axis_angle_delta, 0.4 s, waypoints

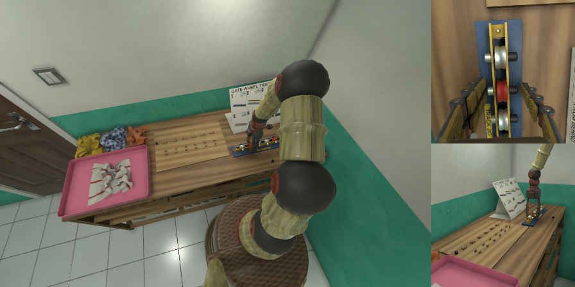R 503 -172 48, 0 0 -100, 100 0 0, 60. Base. Camera 44 172 934, 50 -13 -85, -25 -97 0

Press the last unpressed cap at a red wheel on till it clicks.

position: 0.0 0.0 0.0; rotation: -0.43 -0.85 -0.29 0.1; gripper: 3.8
base: 0.0 0.0 0.0
